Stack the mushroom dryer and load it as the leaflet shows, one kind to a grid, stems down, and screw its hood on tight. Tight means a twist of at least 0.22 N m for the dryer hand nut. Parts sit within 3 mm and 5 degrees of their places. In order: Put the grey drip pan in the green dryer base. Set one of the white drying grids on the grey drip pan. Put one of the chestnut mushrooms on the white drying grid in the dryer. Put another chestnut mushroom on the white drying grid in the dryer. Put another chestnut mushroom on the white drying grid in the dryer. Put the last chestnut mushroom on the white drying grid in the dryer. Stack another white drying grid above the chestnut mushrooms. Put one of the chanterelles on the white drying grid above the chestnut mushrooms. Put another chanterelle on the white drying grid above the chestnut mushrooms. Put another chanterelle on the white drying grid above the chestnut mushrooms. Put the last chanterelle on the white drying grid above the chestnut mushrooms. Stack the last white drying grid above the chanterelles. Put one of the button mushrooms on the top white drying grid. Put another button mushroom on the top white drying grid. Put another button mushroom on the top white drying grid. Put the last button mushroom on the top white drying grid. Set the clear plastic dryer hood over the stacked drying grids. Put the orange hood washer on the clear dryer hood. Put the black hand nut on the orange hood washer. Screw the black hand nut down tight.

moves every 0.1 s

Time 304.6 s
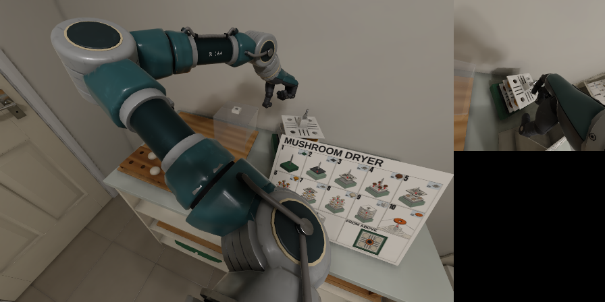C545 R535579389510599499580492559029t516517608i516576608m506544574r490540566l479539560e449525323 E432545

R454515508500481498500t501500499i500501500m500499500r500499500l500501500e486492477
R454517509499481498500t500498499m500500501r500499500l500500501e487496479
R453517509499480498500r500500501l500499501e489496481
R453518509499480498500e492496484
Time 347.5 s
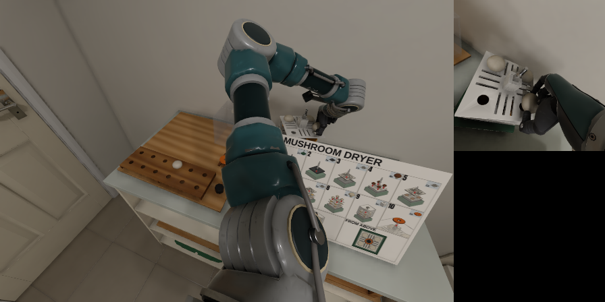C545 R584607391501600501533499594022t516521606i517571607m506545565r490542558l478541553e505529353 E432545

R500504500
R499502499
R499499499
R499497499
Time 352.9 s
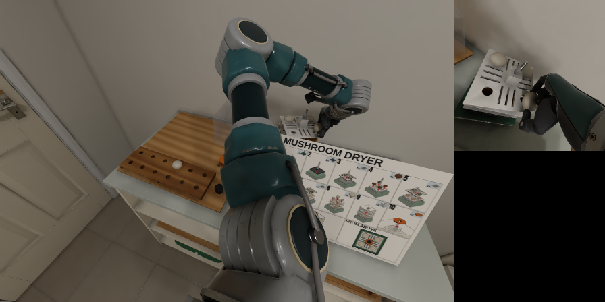C545 R583606385500600500533500594019t517523607i517570608m506544567r490541560l479541554e503529351 E432545

hold
hold
R499500499500501500500
R499501500
R498502501
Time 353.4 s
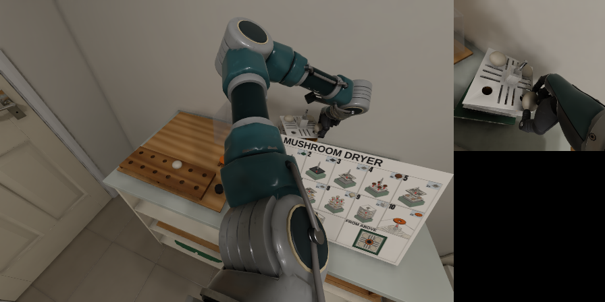C545 R583606385500600500533500594019t517523607i517570608m506544567r490541560l479541554e503529351 E432545

R498503501
R499504501
R499505501e505500500
R500505500
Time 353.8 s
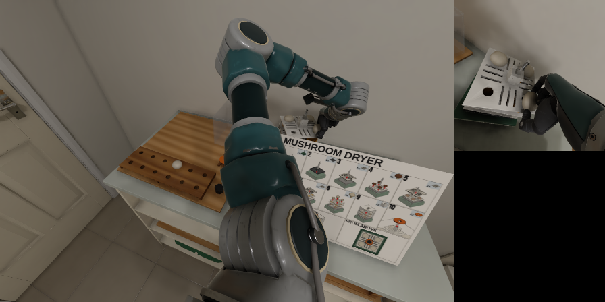C545 R583608386500600500534500594019t517523607i517570608m506544567r490541560l479541554e503529351 E432545

R500503500
R500501500
hold
hold
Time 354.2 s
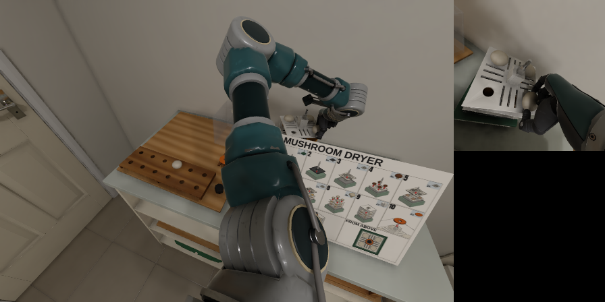C545 R583609387500600500534500594019t517523607i517570608m506544567r490541560l479541554e504528351 E432545

hold
R500500499
R499501500
R499502500
R499502500t499501499i500498499
R500502500t500501500i500499500
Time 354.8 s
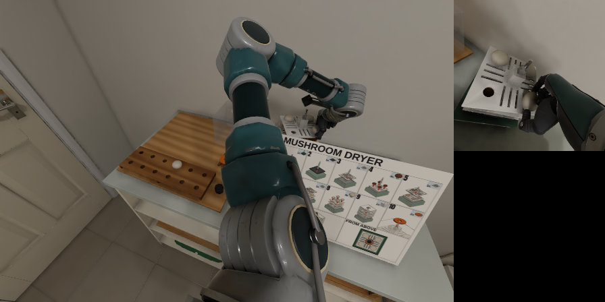C545 R583610387500600500534500594019t517523607i517570608m506544567r490541560l479541554e504529351 E432545

Rt500499500i500501500
Rt500498500i500501500
Rt500498500i500502500
Rt500497500i500502500
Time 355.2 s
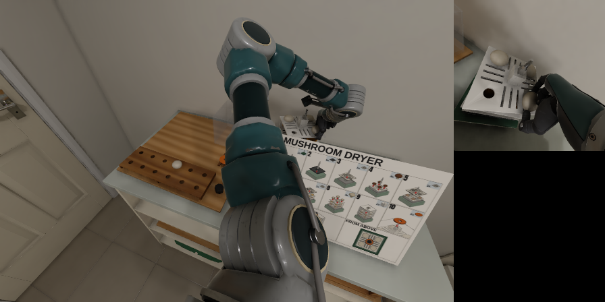C545 R583610387500600500534500594022t517521607i517572608m506544567r490541560l479541554e504529352 E432545

Rt499495500i499506499m500500501r500500501l500500501
Ri499506499m500500504r500500502l500499502
Rm500500505l500499504
Rm500500504r500500502l500498503
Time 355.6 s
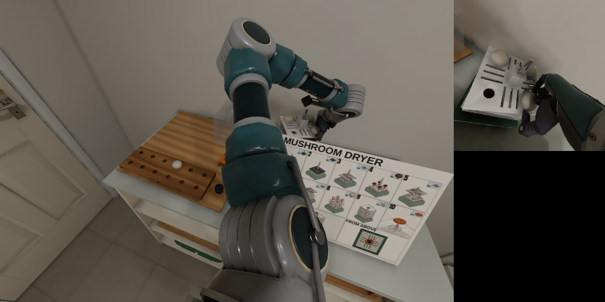C545 R583610387500600500534500594029t516516607i516577607m506543570r490541562l479540556e504529352 E432545

Rm500500503r500500502l500499502
Rr500500502l500500502
Rr500500502
R499497499
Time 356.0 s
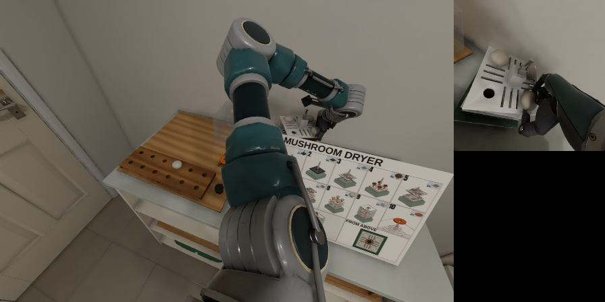C545 R583610387500600500534500594030t516516607i516578607m506543574r490541565l478539559e504529352 E432545

R500494499r500499501
R500488498r500499501
R500483498
R500481499
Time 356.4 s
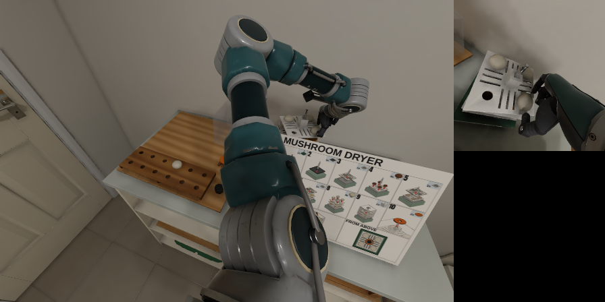C545 R583605387500600500534500594030t516516607i516578607m506543574r490540566l478539560e503528351 E432545

R500484499
R500490499
hold
hold
hold
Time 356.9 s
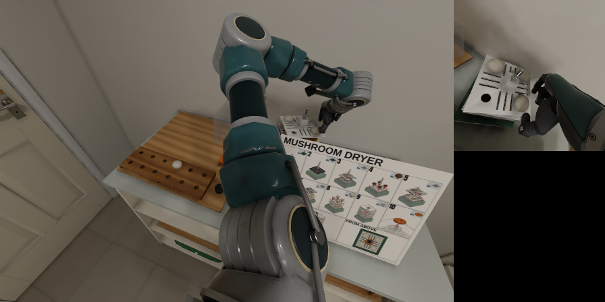C545 R583602387500600500534500594030t516516607i516578607m506543574r490540566l478539560e502527351 E432545

R501493496500502500500
R503486493500505500500
R503474489500511500500
R501467486500515500500
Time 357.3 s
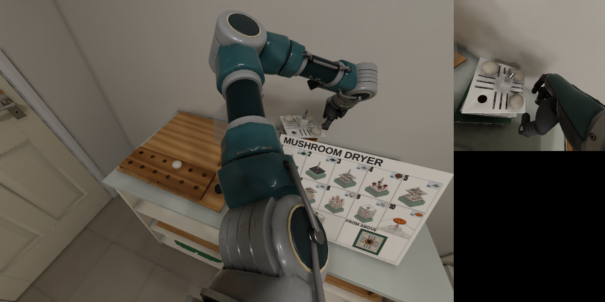C545 R584594384500600500543500590030t516516607i516578607m506543574r490540566l478539560e499526350 E432545

R493464486500518500500
R485467487500519500500e468491490
R471474490500520500500
R459484492500519500500
